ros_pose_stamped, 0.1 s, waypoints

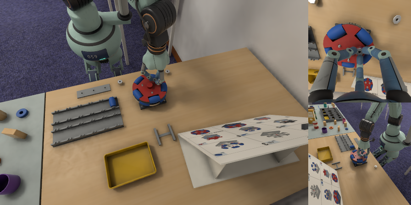R 406 300 97, 0 0 -100, 20 98 0, 15, tips 0 -16 146, 13 8 146, -13 9 147. Base. Camera 791 215 572, -49 11 -86, 17 98 3
pose: {position: {x: 0.4059, y: 0.2996, z: 0.0967}, orientation: {x: -0.100, y: -0.995, z: 0.001, w: 0.002}}
gripper: {position: 0.0151}
thumb: {thumb_x: 0.0000, thumb_y: -0.0155, thumb_z: 0.1462}
index: {index_x: 0.0134, index_y: 0.0075, index_z: 0.1464}
middle: {middle_x: -0.0132, middle_y: 0.0086, middle_z: 0.1469}
base: {forward: 0.0000, left: 0.0000, turn_left: 0.000}

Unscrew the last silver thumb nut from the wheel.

pose: {position: {x: 0.4055, y: 0.2990, z: 0.0930}, orientation: {x: 0.279, y: -0.960, z: 0.001, w: 0.004}}
gripper: {position: 0.0137}
thumb: {thumb_x: 0.0000, thumb_y: -0.0135, thumb_z: 0.1462}
index: {index_x: 0.0139, index_y: 0.0057, index_z: 0.1465}
middle: {middle_x: -0.0132, middle_y: 0.0076, middle_z: 0.1464}
base: {forward: -0.0003, left: -0.0002, turn_left: 0.000}
